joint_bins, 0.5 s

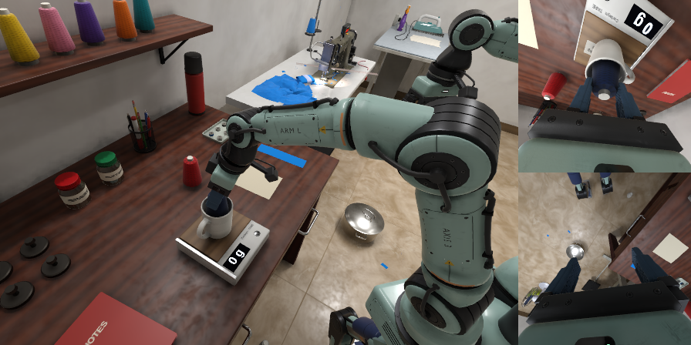R joints -39 21 12 76 -23 94 50, 295 40 327, 0 0 -100, 0 100 0, 94. L joints 19 2 -22 97 -19 47 26, 271 546 177, 15 25 -96, -87 50 0, 43. Torso joints 292. Camera -158 594 662, 69 -24 -68, -24 -97 9

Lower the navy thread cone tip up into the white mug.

128 128 128 128 128 128 128 255 129 131 127 132 129 120 128 103 128
